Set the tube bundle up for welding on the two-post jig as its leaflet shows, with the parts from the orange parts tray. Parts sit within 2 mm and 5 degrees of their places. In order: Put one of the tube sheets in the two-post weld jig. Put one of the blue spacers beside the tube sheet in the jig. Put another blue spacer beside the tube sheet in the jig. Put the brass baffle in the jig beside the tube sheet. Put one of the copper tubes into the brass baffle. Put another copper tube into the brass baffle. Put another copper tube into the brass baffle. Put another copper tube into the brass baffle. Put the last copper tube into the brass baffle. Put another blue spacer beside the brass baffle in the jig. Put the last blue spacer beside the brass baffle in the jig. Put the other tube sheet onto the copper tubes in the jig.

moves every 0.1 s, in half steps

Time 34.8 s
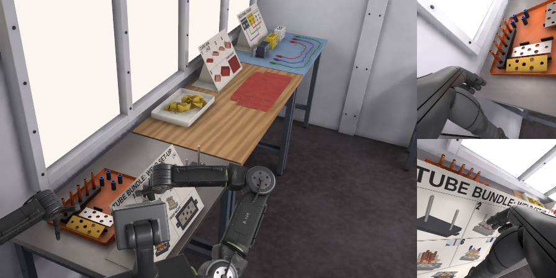C532 R462748538500600500459500591080t513490603i518589604m503589605r489590602l476588586e548710518 L387757515501600500540500409081t513510603i518411604m503410605r489410602l476412586e350722434

R501498498 L501498498
R501496498 L501496498
R501490498e499492502 L501488498e499490502
R501480498e499480502 L502478499e499480502
R501466498e499466502 L502466499e499466502
R502454499e500456500 L502456499e499456502
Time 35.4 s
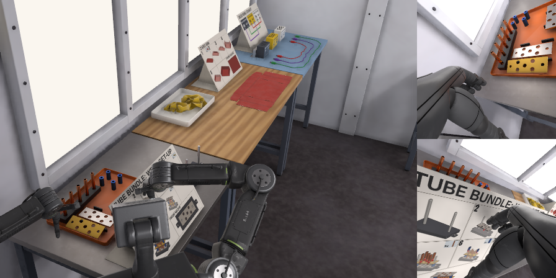C532 R462746538500600500459500591080t513490603i518589604m503589605r489590602l476588586e547708518 L387754515501600500540500409081t513510603i518411604m503410605r489410602l476412586e350719434

R502442499e500448500 L501444498e501448502
R502432499e498442499 L501432498e502442501
R501432498e498440499 L501430498e502440501
R501436496e498442499 L501436496e501442502
R501442496e498444501 L501442496e499444502
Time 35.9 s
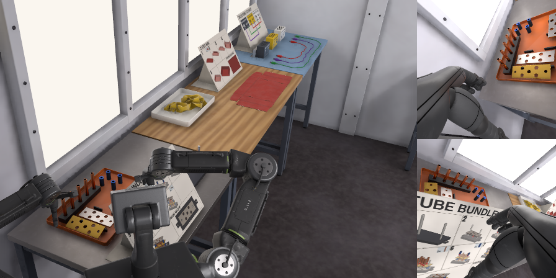C532 R462734538500600500459500591080t513490603i518589604m503589605r489590602l476588586e547697518 L387743515501600500540500408081t513510603i518411604m503410605r489410602l476412586e350708434

R501442496e499444502 L501442498e499444502
R501442498e498442501 L501442498e499442502
R501440498e498442501 L502440499e501440502
R501440498e498442499 L502440499e501442502
R501444498e499446502 L502444499e501446502
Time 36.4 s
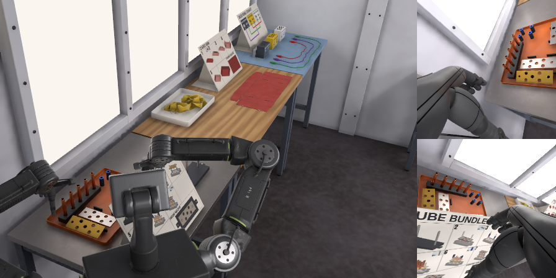C532 R462722538500600500459500591080t513490603i518589604m503589605r489590602l476588586e547685518 L387730515501600500540500408081t513510603i518411604m503410605r489410602l476412586e350696434

R501444498e499446502 L501444498e499446502
R501442498e499444502 L501442498e499444502
R502440499e500442500 L501440498e500442500
R503442497e500444500 L501442496e499444502
R503442497e499444502 L501442496e499444502
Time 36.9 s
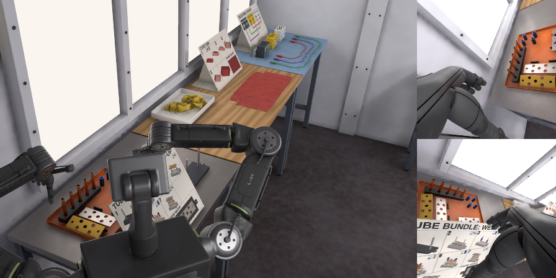C532 R462711538500600500459500591080t513490603i518589604m503589605r489590602l476588586e547674518 L387720516501600500540500408081t513510603i518411604m503410605r489410602l476412586e350685434

R501442496e498444501 L501442496e499444502
R501444498e498444501 L501442498e499444502
R501442498e498444501 L501442498e501444502
R501444498e498444501 L502444499e501444502
R501442498e498444501 L502442499e501444502
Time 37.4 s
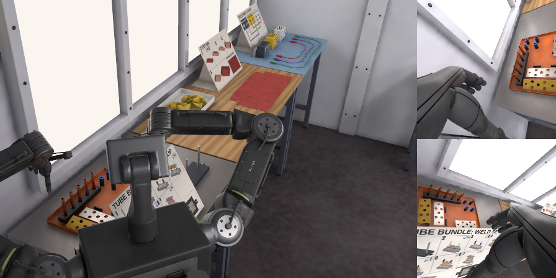C532 R462699538500600500459500591080t513490603i518589604m503589605r489590602l476588586e547663518 L387708515501600500540500408081t513510603i518411604m503410605r489410602l476412586e350674434

R501444498e498444501 L502444499e501444502
R501444498e499446502 L501444498e499446502
R501448496e499446502 L501448496e499446502
R503454497e499448502 L501454496e498448501
R503464497e499456502 L501464496e499456502
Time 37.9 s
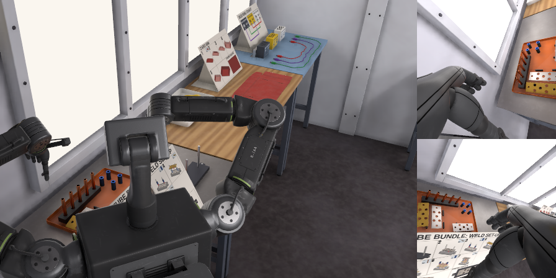C532 R462689538500600500459500591080t513490603i518589604m503589605r489590602l476588586e547652518 L387697515501600500540500409081t513510603i518411604m503410605r489410602l476412586e350663434

R502476499 L501474498
hold
hold
R501496498 L502496499
hold
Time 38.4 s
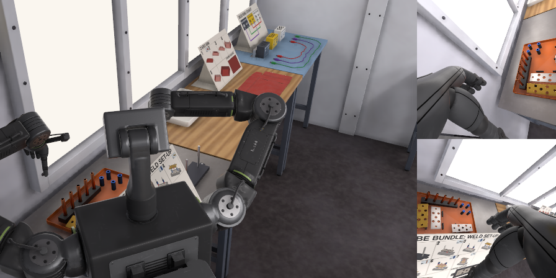C532 R462686538500600500459500591080t513490603i518589604m503589605r489590602l476588586e548648518 L387694516501600500540500409081t513510603i518411604m503410605r489410602l476412586e350660434

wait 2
E499501
E490517
E471545
E450579
E435603
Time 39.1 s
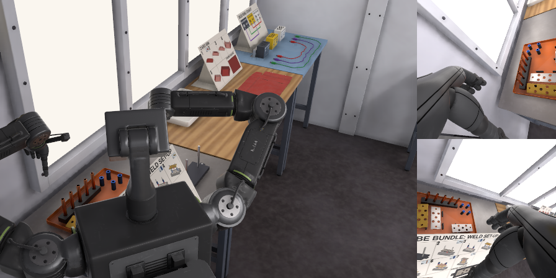C532 R462686538500600500459500591080t513490603i518589604m503589605r489590602l476588586e548648518 L387694515501600500540500408081t513510603i518411604m503410605r489410602l476412586e350659434

E432609
E442593
E462561
hold
hold
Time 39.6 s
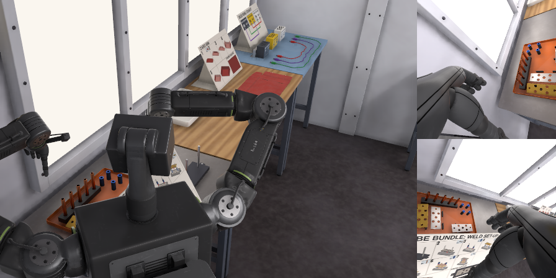C532 R462686538500600500459500591080t513490603i518589604m503589605r489590602l476588586e548648518 L387694515501600500540500408081t513510603i518411604m503410605r489410602l476412586e350659434

hold
hold
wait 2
E498499
E483491
E455477
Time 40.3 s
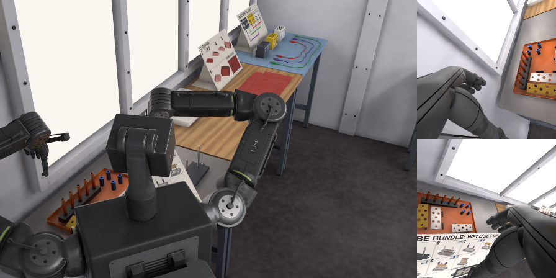C532 R462686538500600500459500591080t513490603i518589604m503589605r489590602l476588586e548648518 L387694515501600500540500408081t513510603i518411604m503410605r489410602l476412586e350659434

E420459
E388443
E367432
E359428
E367431
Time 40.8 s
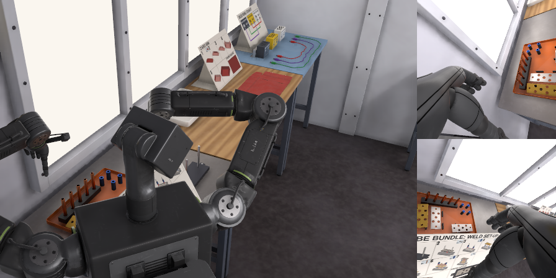C532 R462686538500600500459500591080t513490603i518589604m503589605r489590602l476588586e548648518 L387694515501600500540500408081t513510603i518411604m503410605r489410602l476412586e350659434

E388442
E422460
hold
hold
hold
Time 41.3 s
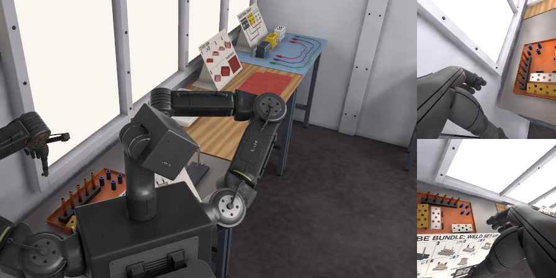C532 R462686538500600500459500591080t513490603i518589604m503589605r489590602l476588586e548648518 L387694515501600500540500408081t513510603i518411604m503410605r489410602l476412586e350659434

hold
hold
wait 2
B499498502
B497491510
B494481521
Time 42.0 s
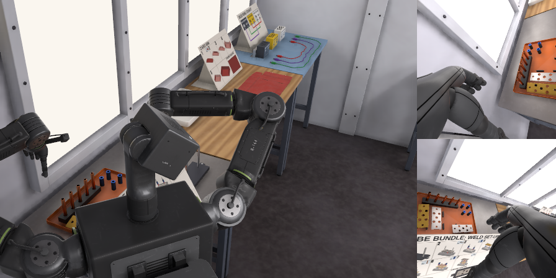C532 R461686538500600500457500590080t513490603i518589604m503589605r489590602l476588586e548648519 L387694514501600500542500409081t513510603i518411604m503410605r489410602l476412586e351659433

B491470532
B488460541
B486452550
B485445557
B484440563
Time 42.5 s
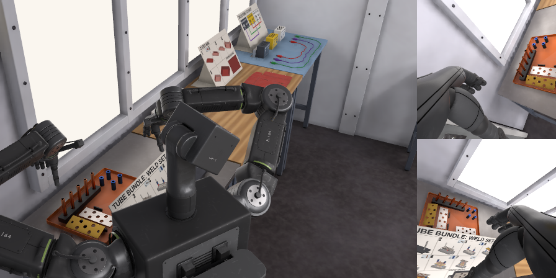C532 R466685538500600500443500582080t513490603i518589604m503589605r489590602l476588586e554648533 L397694502500600500557500418081t513510603i518411604m503410605r489410602l476412586e373659418

B483436568
B483434570
B483433570
B483435568
B483439564
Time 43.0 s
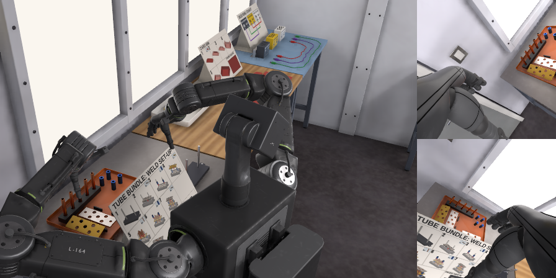C532 R472686540500600500424500565080t513490603i518589604m503589605r489590602l476588586e557648557 L414694488500600500575500434081t513510603i518411604m503410605r489410602l476412586e410659400

B485444559
B486451552
B488459544
B490468534
B494478524
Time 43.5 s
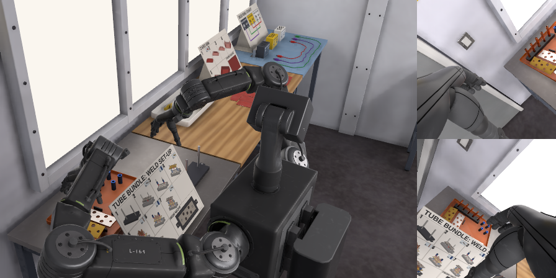C532 R475686543500600500415500552080t513490603i518589604m503589605r489590602l476588586e556648574 L426694482500600500585500447081t513510603i518411604m503410605r489410602l476412586e440660393

B497488512
hold
hold
hold
hold
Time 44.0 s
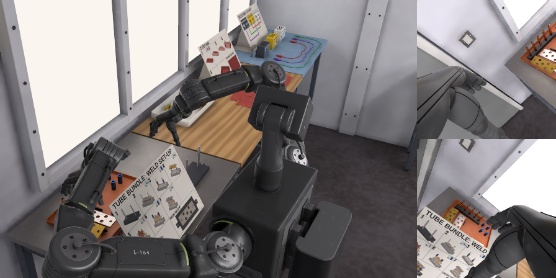C532 R474686542500600500414500551080t513490603i518589604m503589605r489590602l476588586e556648576 L426694481500600501586500449081t513510603i518411604m503410605r489410602l476412586e443659393

hold
hold
hold
hold
hold
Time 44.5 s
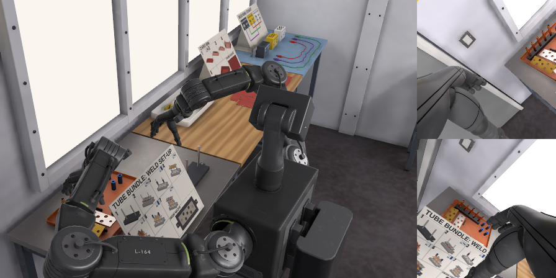C532 R475686542500600500414500551080t513490603i518589604m503589605r489590602l476588586e556648576 L427694481500600500586500448081t513510603i518411604m503410605r489410602l476412586e443659393

hold
hold
hold
B500499501
B502494508
B505485519
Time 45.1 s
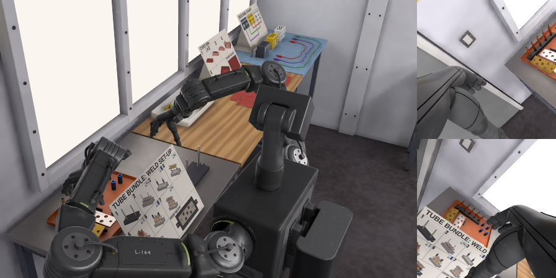C532 R474686542500600500414500550080t513490603i518589604m503589605r489590602l476588586e555648577 L427694480500600501586500449081t513510603i518411604m503410605r489410602l476412586e444659393

B510473533
B514463545
B517455556
B520448565
B522442572
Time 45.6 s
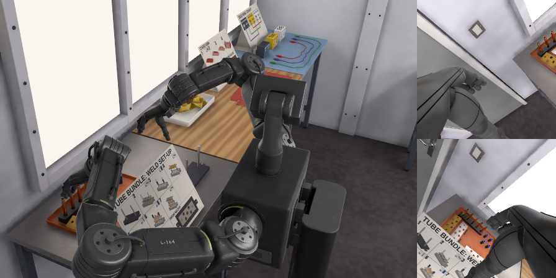C532 R463686549500600500406500535080t513490603i518589604m503589605r489590602l476588586e537648596 L427694480500600500593500464081t513510603i518411604m503410605r489410602l476412586e458659397

B524439577
B525438579
B525438579
B524440576
B522444570
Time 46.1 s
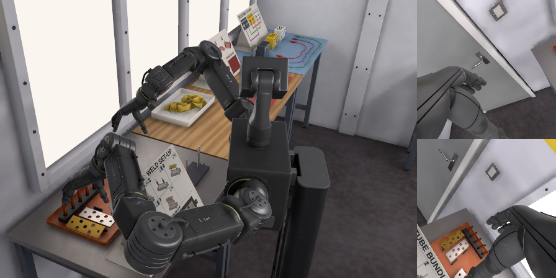C532 R443686554500600500400500508080t513490603i518589604m503589605r489590602l476588586e501648620 L427694478500600500600500492081t513510603i518411604m503410605r489410602l476412586e481660406

B520449563
B516457554
B513466543
B509476530
B505487516
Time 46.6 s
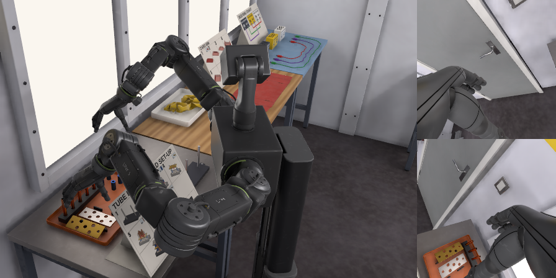C532 R430686555500600500401500490080t513490603i518589604m503589605r489590602l476588586e475648630 L428694477500600500600500510081t513510603i518411604m503410605r489410602l476412586e494660416

hold
hold
hold
hold
hold
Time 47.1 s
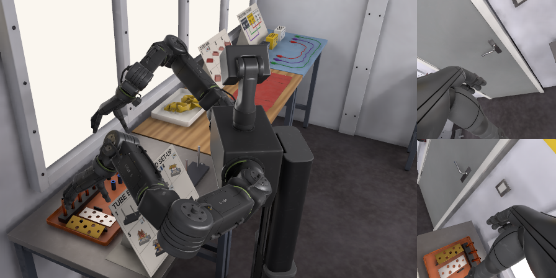C532 R430685554500600500401500489080t513490603i518589604m503589605r489590602l476588586e474648630 L429694476500600501599500511081t513510603i518411604m503410605r489410602l476412586e495659416

hold
hold
hold
hold
hold
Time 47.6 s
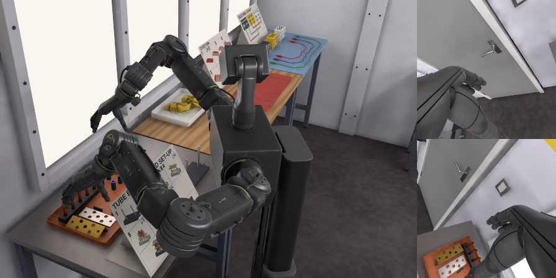C532 R429686554500600500401500489080t513490603i518589604m503589605r489590602l476588586e474648630 L428694476500600501599500511081t513510603i518411604m503410605r489410602l476412586e494659416

hold
hold
E503501
E519506
E548516
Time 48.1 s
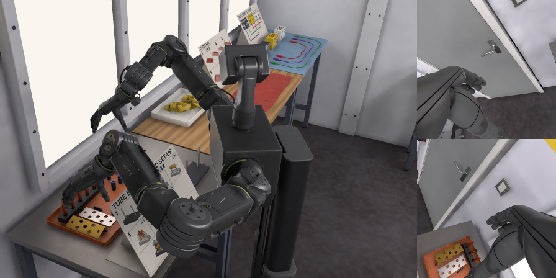C532 R429686554500600500401500489080t513490603i518589604m503589605r489590602l476588586e474648630 L428694476500600501599500511081t513510603i518411604m503410605r489410602l476412586e494659416

E582527
E606535
E613538
E599533
E567523
